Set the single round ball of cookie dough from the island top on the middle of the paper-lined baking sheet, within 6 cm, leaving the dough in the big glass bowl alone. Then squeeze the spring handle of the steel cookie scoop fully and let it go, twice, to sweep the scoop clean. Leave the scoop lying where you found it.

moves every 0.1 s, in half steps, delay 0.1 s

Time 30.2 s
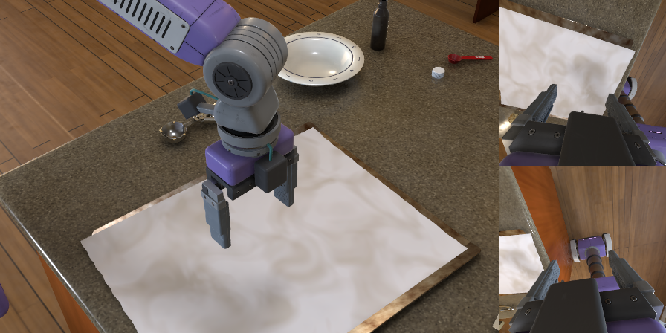C543 R428627300500600500424500435094e356554318 L497646380500600500424500436094e432557404

hold
L500504514500498500500
L499508536499496498500
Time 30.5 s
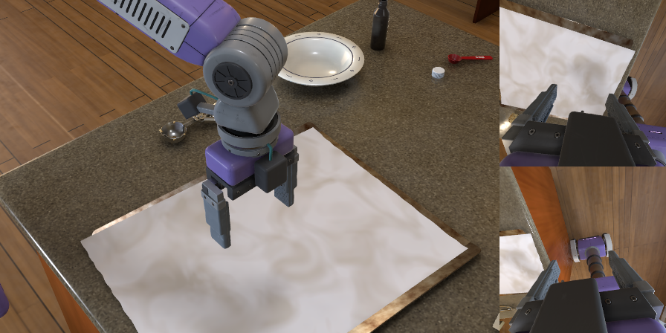C543 R428627300500600500424500435094e356554318 L497646381500600500424500435094e432557404

L499512562498494497500
L500516583497492495500
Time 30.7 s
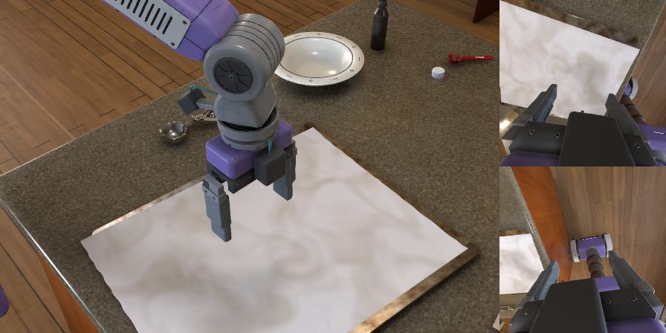C543 R428627300500600500424500435094e356554318 L497647387501600499425501433094e431556406

L499518593495490496500
L498518598495490496474
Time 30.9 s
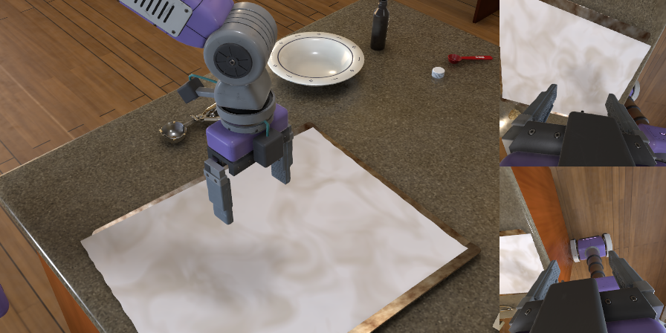C543 R428627300500600500424500435094e356554318 L497649398503600498428500431094e429556409

L499518600497490495500
L500518602497490495500
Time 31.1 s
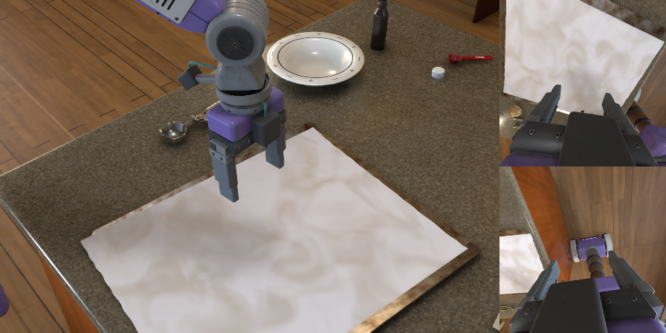C543 R428627300500600500424500435094e356554318 L497651409505600496431501428068e428556412

L500518602496490493500
L500520602496490493500
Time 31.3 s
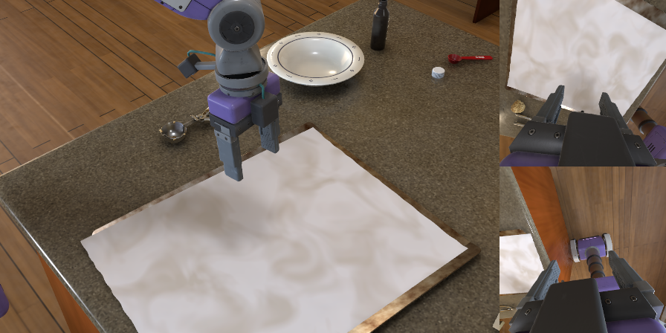C543 R428627300500600500424500435094e356554318 L497653420508600495434501425068e429556414

L500520602497490495500
L500520602497490495500
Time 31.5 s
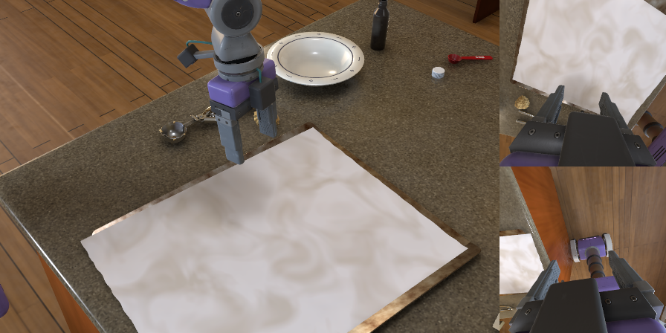C543 R428627300500600500424500435094e356554318 L497656431510599493437501423068e430558416

L499520600497488495500
L499520600497488495500
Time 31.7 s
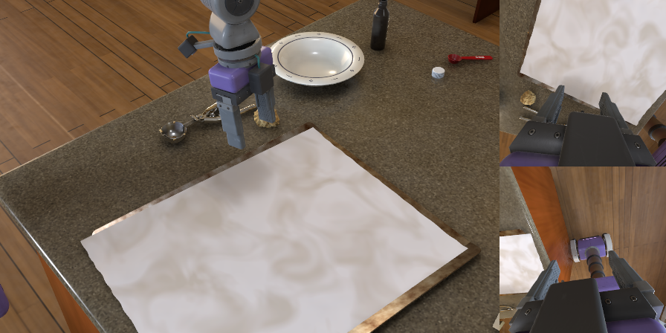C543 R428627300500600500424500435094e356554318 L496658443512599492440501420068e432560419

L500518602497490495500
L500518602497490495500
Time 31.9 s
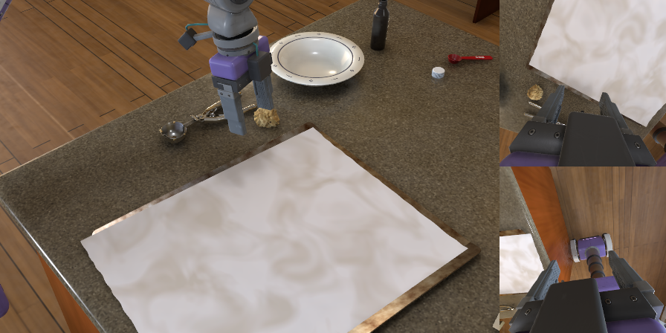C543 R428627300500600500424500435094e356554318 L496660454514599492443501418068e435564423

L499520600496490493500
L498520598496490493500
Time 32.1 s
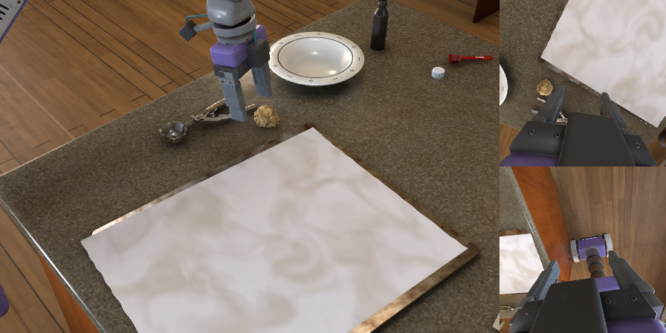C543 R428627300500600500424500435094e356554318 L496662465516598490447501415068e437568428

L500520597497490495500
L499518593497490495500
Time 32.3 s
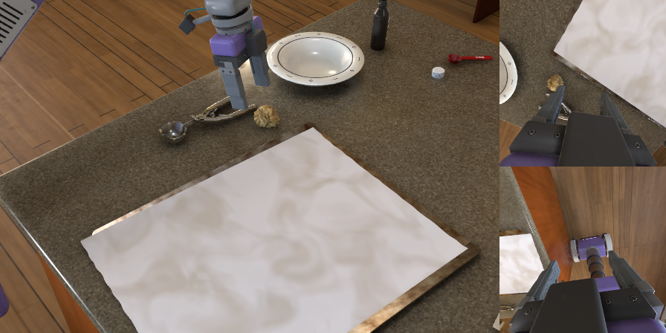C543 R428627300500600500424500435094e356554318 L496664476519598489450500413068e439574433

L499514574498492497500
L499508550498494497500
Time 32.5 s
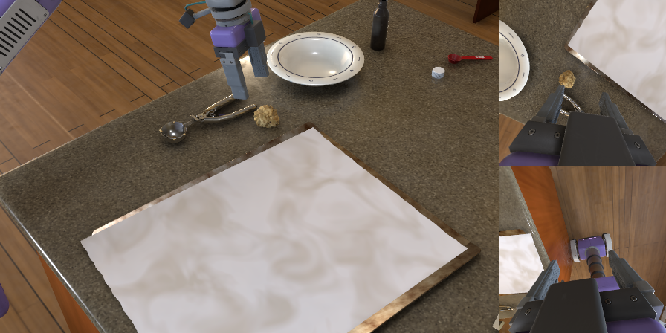C543 R428627301500600500424500435094e356554318 L496666485520597489453500412068e440579438

L501504528
L501504513
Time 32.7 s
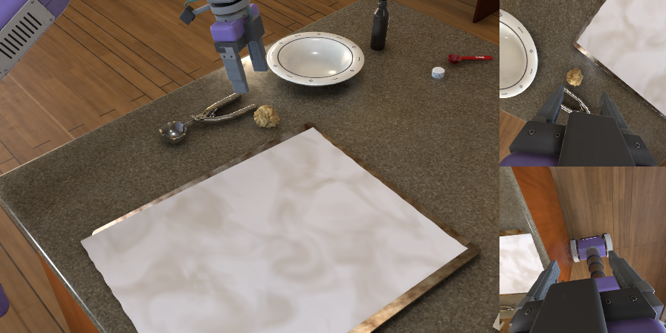C543 R428627300500600500424500435094e356554318 L496666488521597488454499411068e440582440

L502502506
hold
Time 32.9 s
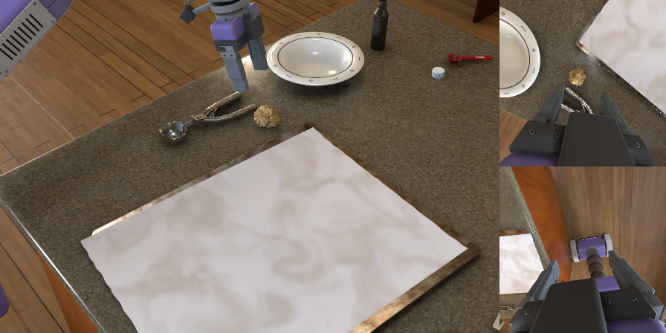C543 R428627300500600500424500435094e356554318 L496667489521597489454500411068e440582441

hold
L500502500
L507518503499498498500
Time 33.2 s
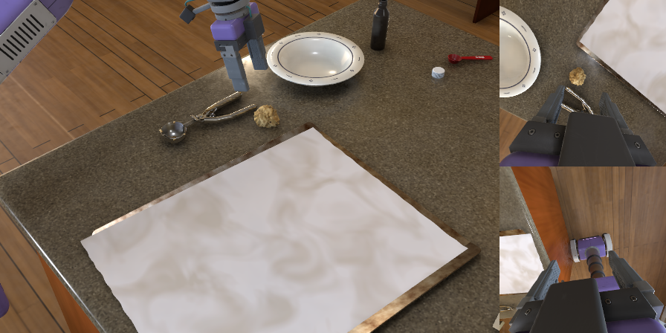C543 R428627300500600500424500435094e356554318 L496667489521597489454500411068e440583441

L511538507
L514556510498500497500
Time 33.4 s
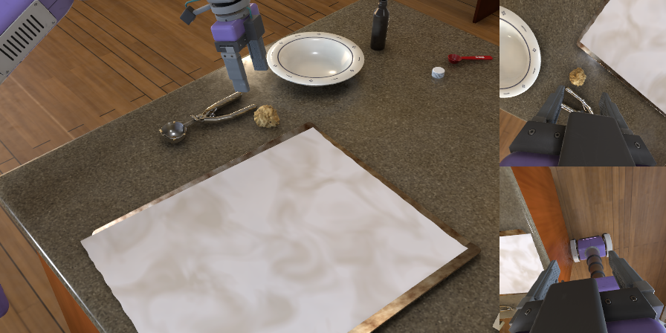C543 R428627300500600500424500435094e356554318 L497670489522597488454500411068e442586442

L516562511
L516556507500500496500
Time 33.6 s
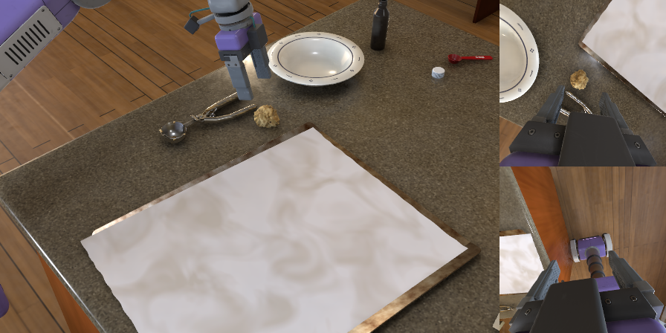C543 R428627300500600500424500435094e356554318 L499676491523596487454499411068e443591445

L513546501
L510540496
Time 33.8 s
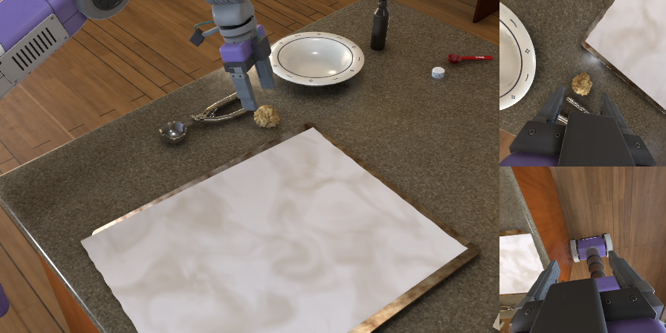C543 R428627301500600500424500435094e356554318 L500682491524596487454500411068e444595446

L511538495
L511536495
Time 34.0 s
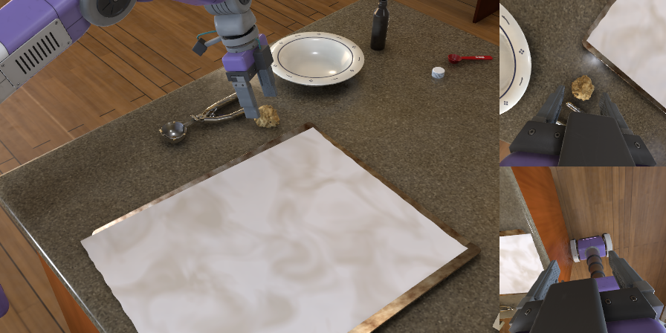C543 R428627300500600500424500435094e356554318 L502686491525596487454500411068e445597446

L507532496
L505518497
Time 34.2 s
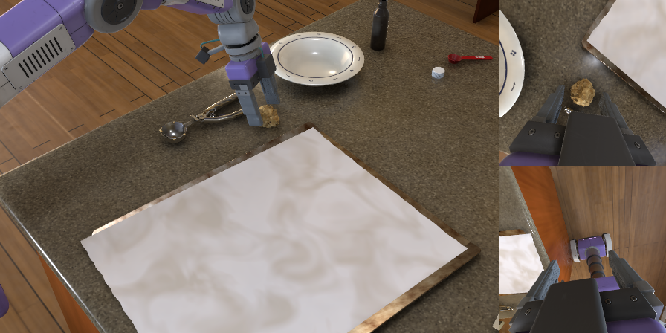C543 R428627300500600500424500435094e356554318 L503690490525596487454500411068e446600447

hold
hold
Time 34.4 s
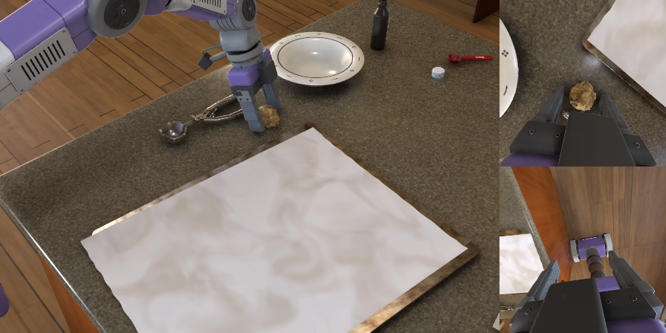C543 R428627300500600500424500435094e356554318 L503692490525596487454500411068e446600447

L498500501500500500470
hold
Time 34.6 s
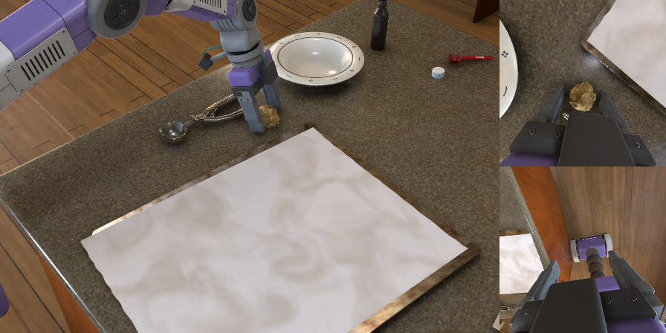C543 R428627300500600500424500435094e356554318 L503692490525596487454500411068e446600447

L500500500
hold
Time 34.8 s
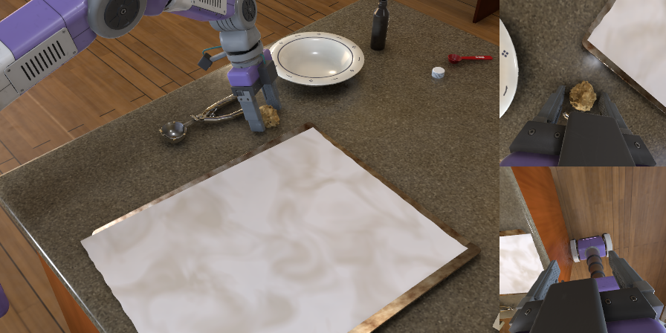C543 R428627300500600500424500435094e356554318 L503692490525596487454500411051e446600447

hold
hold
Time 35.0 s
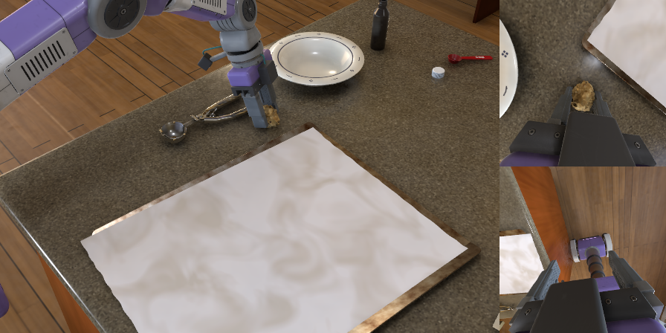C543 R428627300500600500424500435094e356554318 L503692490525596487454500411039e446600447

L500496500
L501480497
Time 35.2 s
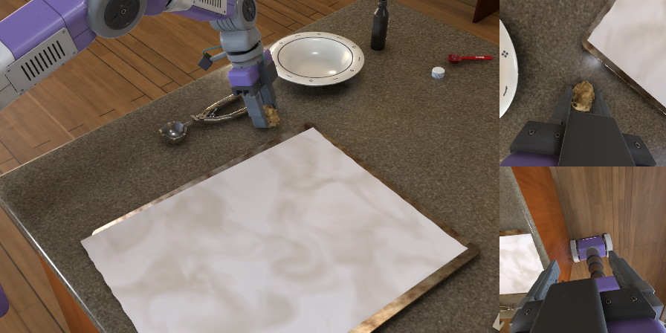C543 R428627300500600500424500435094e356554318 L503692490525596487454500411039e446600447

L500462493
L500444488
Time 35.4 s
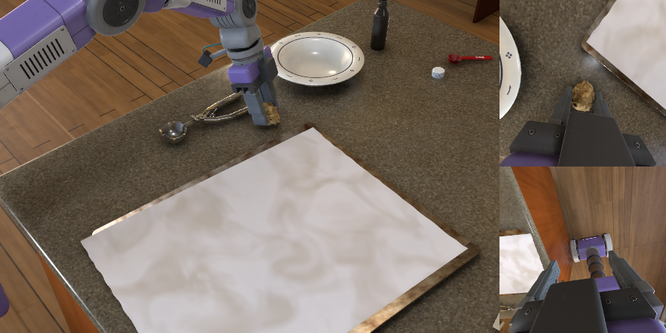C543 R428627301500600500424500435094e356554318 L503688489525596487454500411039e445597446

L499438484
L500450481
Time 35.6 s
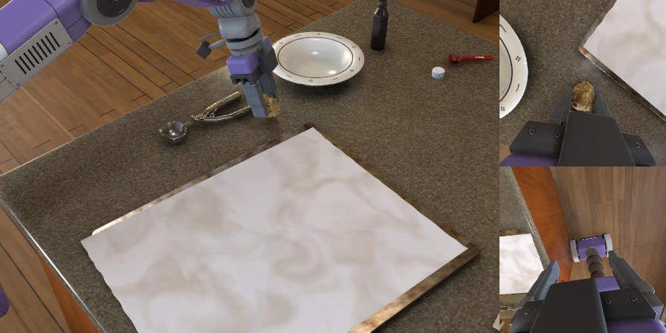C543 R428627300500600500424500435094e356554318 L503681488525596488454500411039e444592444

L500468481
L501486487
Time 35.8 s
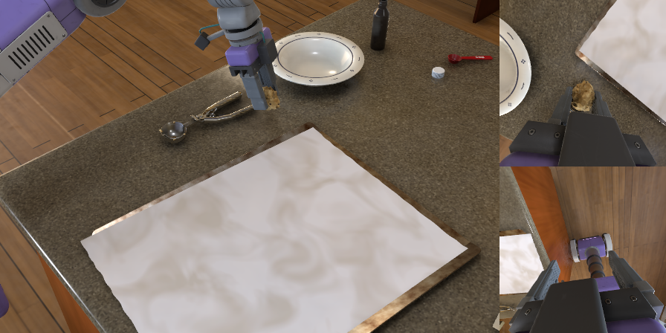C543 R428627300500600500424500435094e356554318 L503677485525596488454500411039e444588442

L500496496
hold
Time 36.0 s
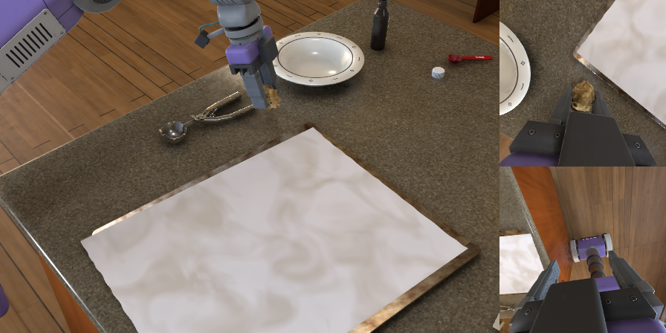C543 R428627300500600500424500435094e356554318 L503676485525596488454500411039e444588441

hold
L501500476498496501500
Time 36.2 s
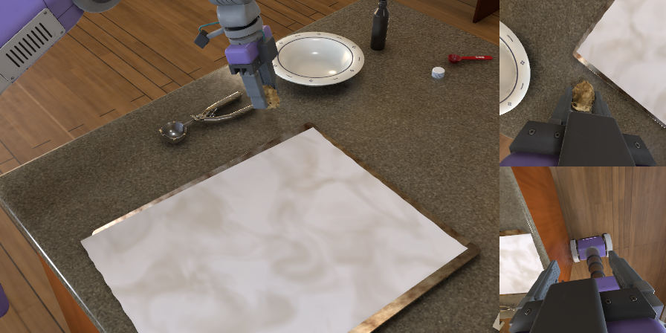C543 R428627300500600500424500435094e356554318 L503676485525596487454500411039e444588441

L500502448499490503500
L500500422501482502500
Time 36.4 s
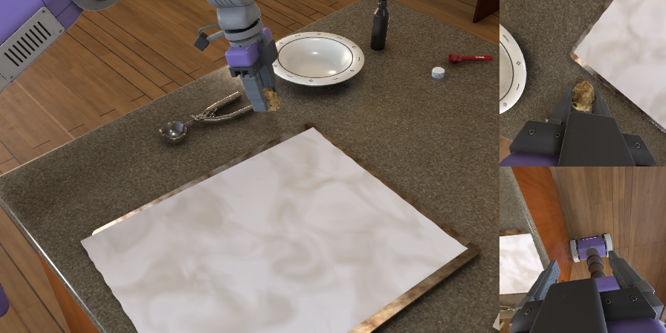C543 R428627301500600500424500435094e356554318 L503677479524596488458499409039e444584438

L500500403501478502500
L499500394501478502500
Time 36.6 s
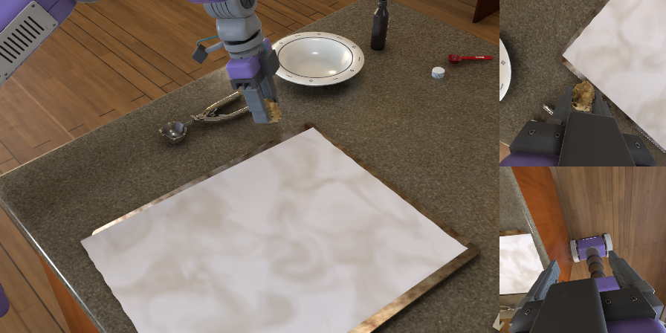C543 R428627300500600500424500435094e356554318 L503677469525596490466500406039e443578432

L498502392501476502500
L498502392499476503500
